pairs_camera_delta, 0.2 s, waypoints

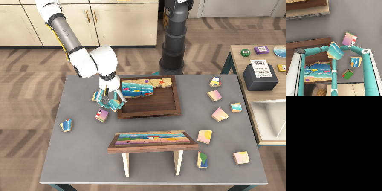R -129 38 998, 2 57 82, -83 -45 33, 42, tips 0 -27 199, 24 14 199, -24 15 199. Base. Camera 1734, -2 -56 -83

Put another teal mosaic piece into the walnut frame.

position x=+90 y=-34 z=+21 rotation rx=+0.2 ry=-8.6 rz=-13.1 grip=-14 thumb thumb_x=+0 thumb_y=+4 thumb_z=-2 index index_x=-8 index_y=-3 index_z=-2 middle middle_x=+8 middle_y=-3 middle_z=-2 | base forward=+0 left=+0 turn_left=+0.0
